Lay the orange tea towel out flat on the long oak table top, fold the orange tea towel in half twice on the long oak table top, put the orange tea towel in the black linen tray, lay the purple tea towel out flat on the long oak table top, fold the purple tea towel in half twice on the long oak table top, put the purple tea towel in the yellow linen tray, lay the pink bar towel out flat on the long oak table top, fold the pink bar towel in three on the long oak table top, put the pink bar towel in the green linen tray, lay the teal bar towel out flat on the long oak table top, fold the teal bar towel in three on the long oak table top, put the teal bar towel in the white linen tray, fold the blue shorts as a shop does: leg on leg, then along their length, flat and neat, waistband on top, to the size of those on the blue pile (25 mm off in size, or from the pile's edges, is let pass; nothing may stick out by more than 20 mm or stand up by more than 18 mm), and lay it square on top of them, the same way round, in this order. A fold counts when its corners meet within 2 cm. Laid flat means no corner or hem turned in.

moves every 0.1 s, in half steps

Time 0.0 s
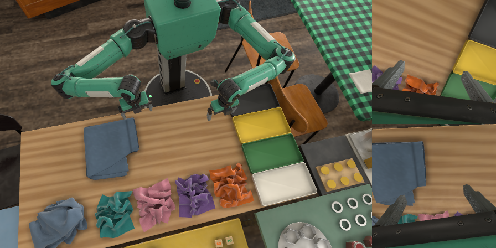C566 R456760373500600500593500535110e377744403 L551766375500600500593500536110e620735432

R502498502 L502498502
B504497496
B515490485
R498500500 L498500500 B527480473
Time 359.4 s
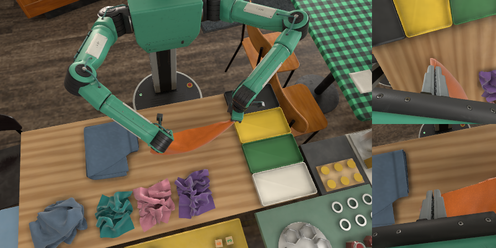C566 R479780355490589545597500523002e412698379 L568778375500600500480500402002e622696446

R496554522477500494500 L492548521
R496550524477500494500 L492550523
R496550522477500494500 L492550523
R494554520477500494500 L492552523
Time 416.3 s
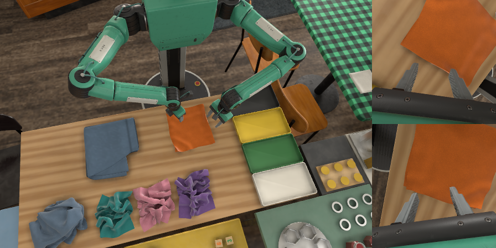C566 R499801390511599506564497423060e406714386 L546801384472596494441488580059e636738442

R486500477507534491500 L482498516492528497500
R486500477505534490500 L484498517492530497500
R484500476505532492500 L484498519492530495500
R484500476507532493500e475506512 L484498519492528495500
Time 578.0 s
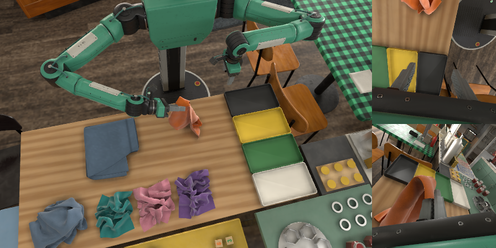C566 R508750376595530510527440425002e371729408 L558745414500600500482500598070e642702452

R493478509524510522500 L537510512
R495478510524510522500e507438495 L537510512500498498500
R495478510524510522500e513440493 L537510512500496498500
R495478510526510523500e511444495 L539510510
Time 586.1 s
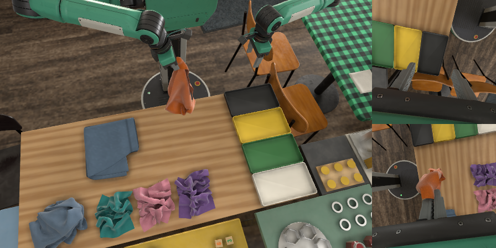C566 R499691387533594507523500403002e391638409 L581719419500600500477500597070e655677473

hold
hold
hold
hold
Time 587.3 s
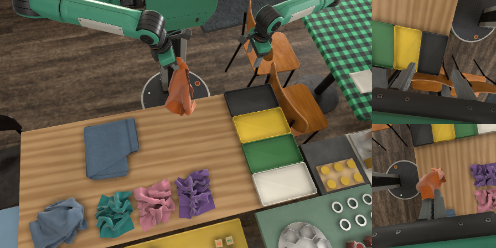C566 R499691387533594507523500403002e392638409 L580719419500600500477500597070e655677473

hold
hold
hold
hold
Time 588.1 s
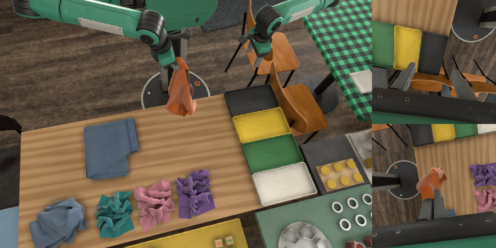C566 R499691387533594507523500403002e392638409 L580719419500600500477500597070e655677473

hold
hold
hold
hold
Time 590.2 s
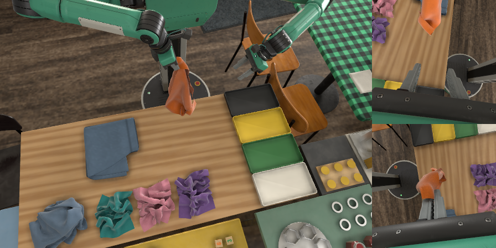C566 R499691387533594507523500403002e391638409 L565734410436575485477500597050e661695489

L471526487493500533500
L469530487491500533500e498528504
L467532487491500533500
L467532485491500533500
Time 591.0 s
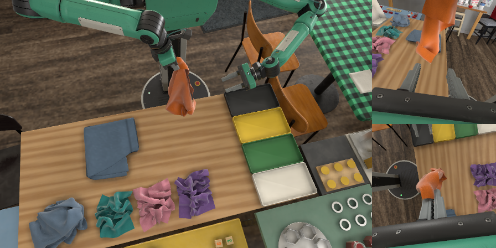C566 R499691387533594507523500403002e392638409 L553748403408534479478500597050e658713489

L473532487491500533500
L471532487493498533500
L471530487493498531500
L473526487491500529500e467574491
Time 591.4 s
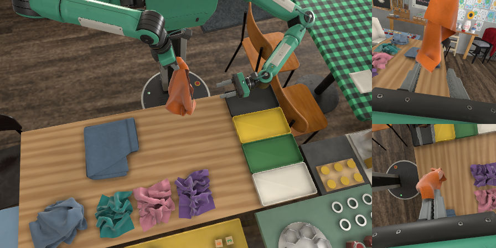C566 R499691387533594507523500403002e391638409 L547755400403509477477500597050e652730489

L482516494494500520500
L494504499
hold
hold
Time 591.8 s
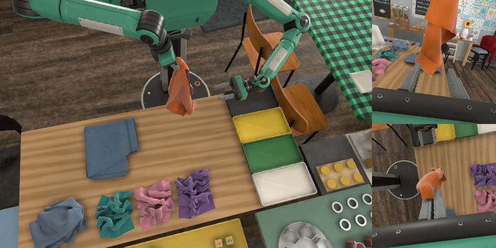C566 R499691387533594507523500403002e392638409 L546756399403503477477500597050e650736488

hold
hold
hold
hold
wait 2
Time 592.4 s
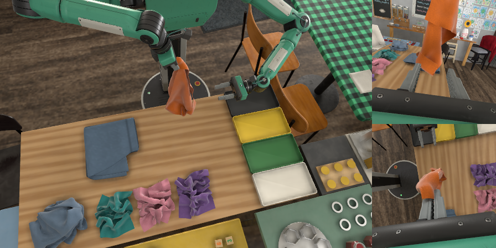C566 R499691387533594507523500403002e392638409 L546756399403504477477500597050e650736488

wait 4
L498498502
hold
hold
L498500502
hold
R498486502 L498498502
R500428502e511476511
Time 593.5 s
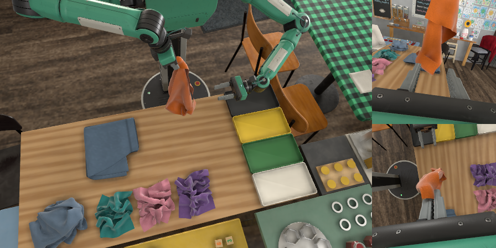C566 R499689386533594508523500403002e392638410 L546756399403504477477500597050e650736488

R502378502e518460520
R502404504
R500486504
R496634498e491544471
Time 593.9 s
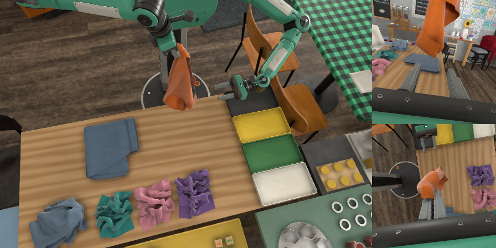C566 R500678387533594507523499403002e393633413 L546756400403503477477500597050e650736488

R490720495e486568456
R488552501e491518491
R489334507e503452534
R494320518
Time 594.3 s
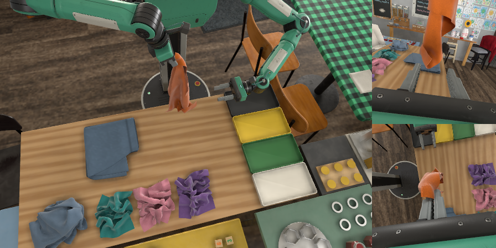C566 R498677385534594507523499403002e391636412 L545756398403504477477500597050e650735488

R500446518
R506626499e499540470
R505718486e501564452
R505556490e508516485
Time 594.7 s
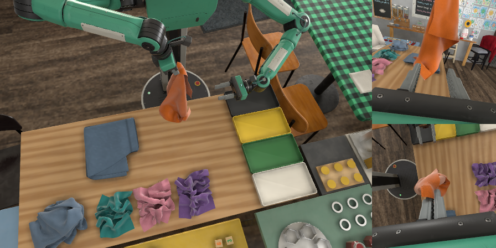C566 R499701386533594509523501403002e392640408 L546757399403504477477500597050e650736488

R504336502e518448526
R504316519e519444530
R504438520e513482507
R502558502e502520484
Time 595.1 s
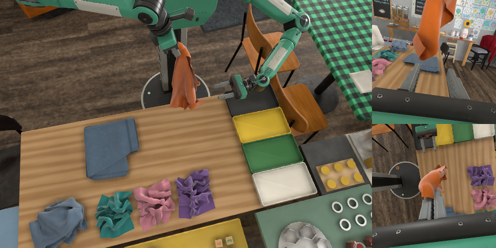C566 R501675388533594507523499403002e394632413 L546756400403503477477500597050e650736488

R497620488e495538473
R493594491
R494532501
R497498512
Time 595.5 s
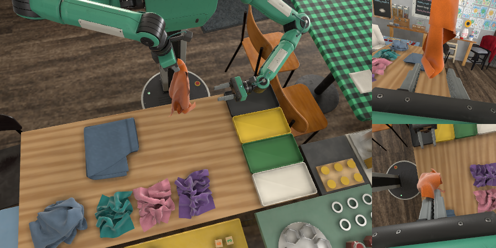C566 R500691385534594508523500403002e392638409 L546756398403504477477500597050e650736488

hold
hold
R500500498
hold
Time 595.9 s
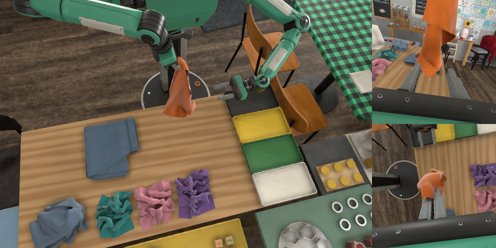C566 R500691386533594507523500403002e392638410 L546756399403504477477500597050e650736488

hold
hold
hold
hold
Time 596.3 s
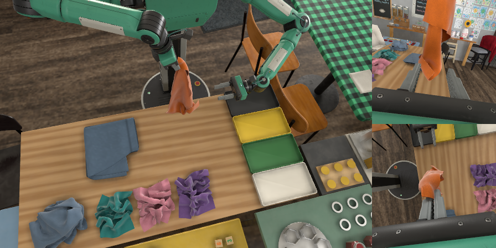C566 R500691386533594507523499403002e392638410 L546756399403504477477500597050e650736488

hold
hold
hold
hold
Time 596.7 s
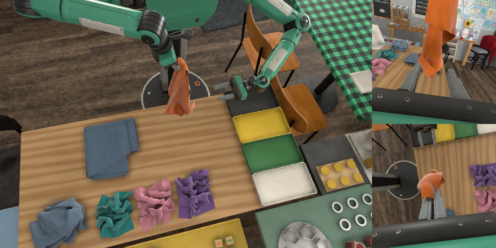C566 R500691386533594507523500403002e392638410 L546756399403504477477500597050e650736488

hold
hold
hold
hold
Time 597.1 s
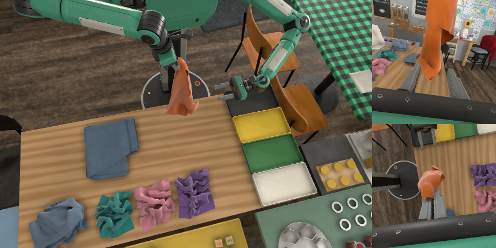C566 R500691386533594507523500403002e392638410 L546756399403504477477500597050e650736488

hold
hold
hold
hold
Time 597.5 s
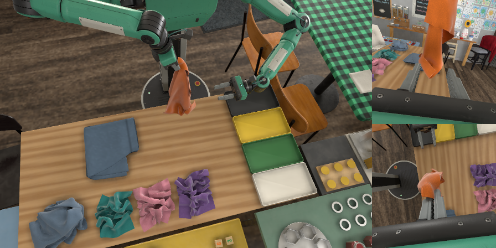C566 R500691386533594507523500403002e392638410 L546756399403504477477500597050e650736488

hold
hold
hold
R498498502
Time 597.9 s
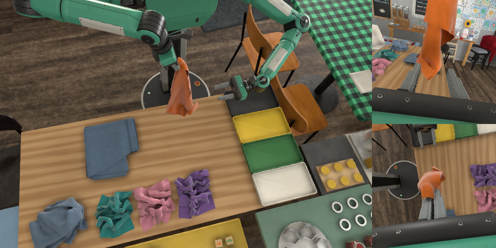C566 R500691386533594507523500403002e392638410 L546756399403504477477500597050e650736488

hold
R498498500
hold
hold
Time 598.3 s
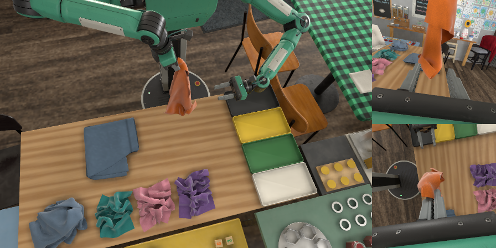C566 R500691386533594507523500403002e392638409 L546756399403504477477500597050e650736488

R498498504
hold
hold
hold
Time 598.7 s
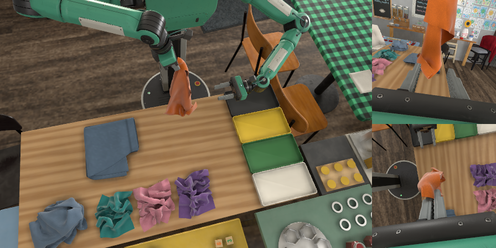C566 R500691386533594507523500403002e392638410 L546756399403504477477500597050e650736488

hold
hold
hold
hold
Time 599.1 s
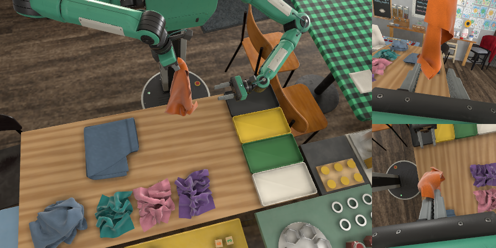C566 R500691386533594507523500403002e392638410 L546756399403504477477500597050e650736488

hold
hold
hold
hold
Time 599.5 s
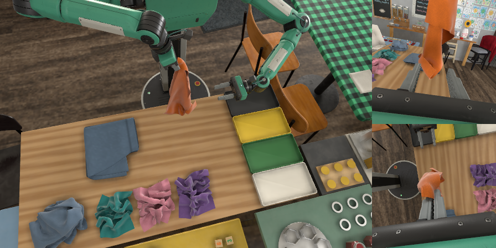C566 R500691386533594507523500403002e392638410 L546756399403504477477500597050e650736488

hold
hold
hold
hold
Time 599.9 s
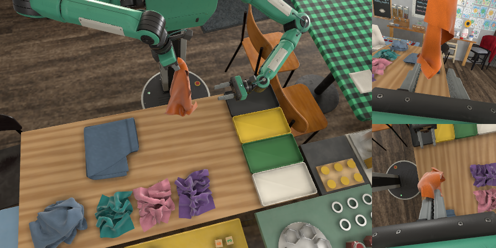C566 R500691386533594507523500403002e392638410 L546756399403504477477500597050e650736488

hold
hold
hold
hold
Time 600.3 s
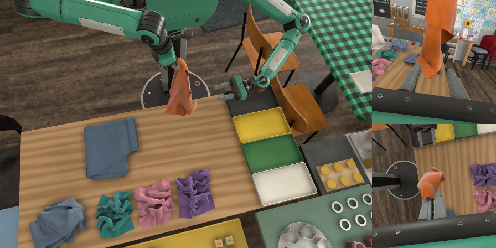C566 R500691386533594507523500403002e392638410 L546756399403504477477500597050e650736488

hold
hold
hold
hold
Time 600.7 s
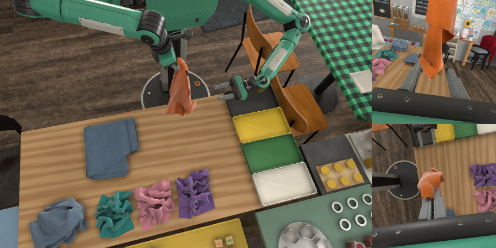C566 R500691386533594507523500403002e392638410 L546756399403504477477500597050e650736488

hold
hold
R497498508500510500500 L494500497496500498500
R497500512500522500500 L488502495495500493500
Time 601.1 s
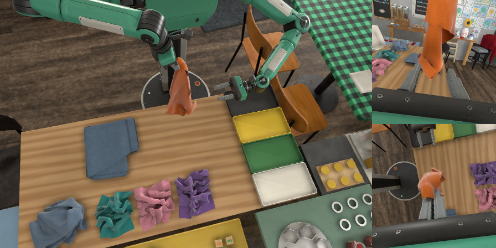C566 R500691387534594506518500402002e392637410 L545757398403504477477502597050e649736488

R495498514500526500500 L484504494495500491500
R495496514500526500500 L484504494495500491500
R495498512500528500500 L487504493493500491500
R495498512500528500500 L487504493493500491500
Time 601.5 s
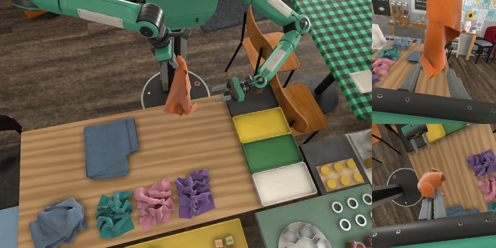C566 R499691389534594499498500400002e390634414 L542758397403509477477508597050e649736484

R495498514500526500500e498480520 L484504494495500491500
R495498514500526500500e498478520 L482502494495500491500
R493498513500526500500e500480518 L484504494495500491500
R493498511500526500500 L486504495495500491500
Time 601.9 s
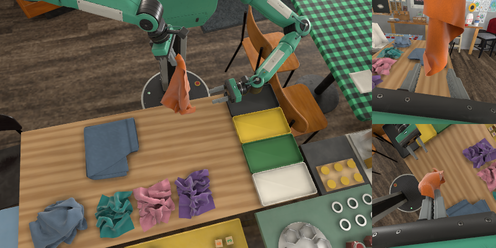C566 R498691391533594492478500402002e390630418 L539759395404514477478513597050e648735481

R495498512500528500500 L486504495495500493500
R495498514500528500500 L486504495493500493500
R495498514498526500500 L486504495493500491500
R495498514498526500500e501490508 L486504495495500491500
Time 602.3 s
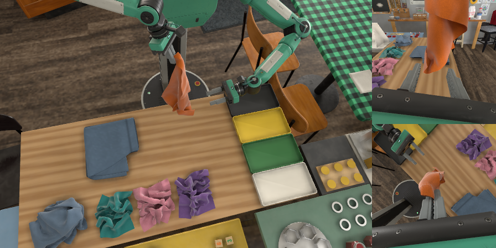C566 R497691393531594485459499409002e390626422 L536760393405519476479518596050e647734478

R495498514500526500500e500500500 L487504493495500491500
R493498511500526500500e502498502 L487504493495500491500
R493498513500528500500e502498500 L485504492493500491500
R493498513500528500500e502500496 L484504494493500491500
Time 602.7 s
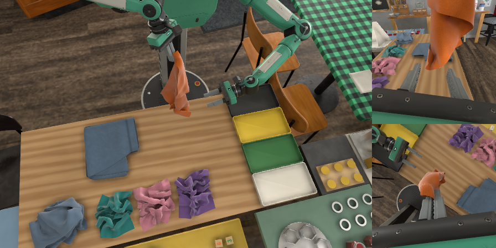C566 R496691396528594480441500419002e390625423 L533762391406523475481524595050e647733474

R495498514500526500500 L486504495495500491500
R495498514500526500500 L487504493495500491500
R495498514500526500500e508492503 L487502493495500491500
R495498514500526500500e505502492 L486504495495500491500
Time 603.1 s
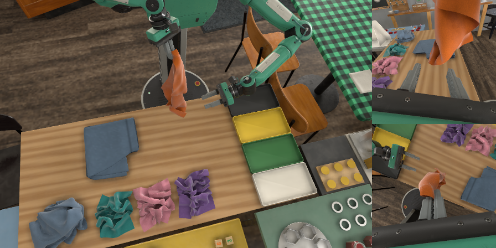C566 R495691398523594475427500432002e391623425 L531763390408528474482529594050e646731470

R493498511500526500500e508496497 L484504494493500491500
R493500511500528500500e512486505 L484504494493500491500
R495500514500528500500e512492499 L486502495495500493500
R497498514500524500500e509502491 L488504495495500493500
